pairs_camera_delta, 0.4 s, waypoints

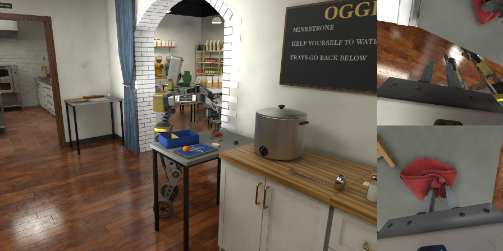R 266 51 2574, 9 95 30, -52 -22 82, 26. L 204 -107 2735, -1 97 26, -67 19 -72, 30. Base. Camera 743, 0 -97 -25

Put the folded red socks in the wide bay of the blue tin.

R: position x=+0 y=-13 z=-1 rotation rx=+0.1 ry=+0.1 rz=+0.2 grip=+4 | base forward=+0 left=+0 turn_left=+0.0
